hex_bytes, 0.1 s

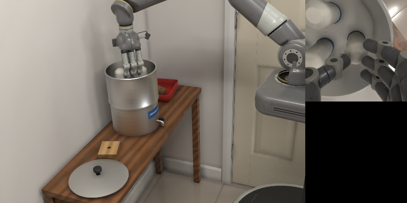R -143 670 1568, 0 100 0, 34 0 -94, 17, tips 0 -21 175, 30 19 178, 0 19 178, -30 19 178. Base. Camera 1640, -3 47 88, 100 7 0

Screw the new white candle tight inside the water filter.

8008038047FF8007CEE44800800800800800800800800800800800800800800800
